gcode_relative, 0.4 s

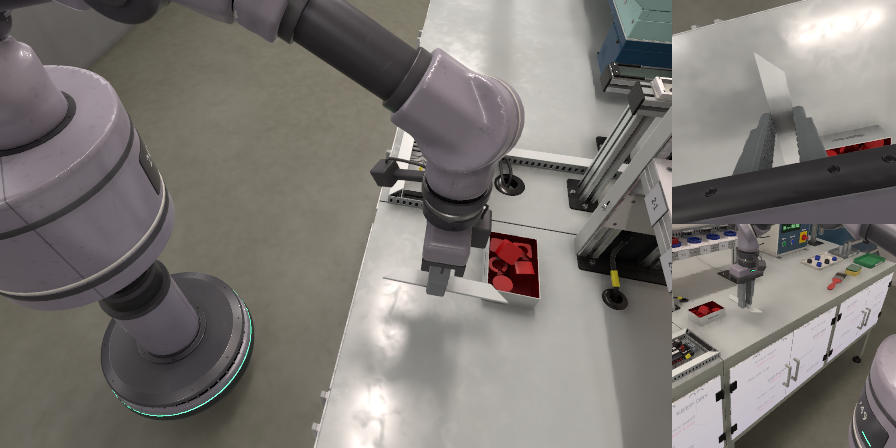R 450 -488 83, 4 -4 -100, 70 71 0, 23. Camera 198 -673 576, 29 54 -79, 86 -50 -3

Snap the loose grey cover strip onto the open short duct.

G91 G1 X58.1 Y70.7 Z8.5 A0.0 B0.0 C0.0 S0.0
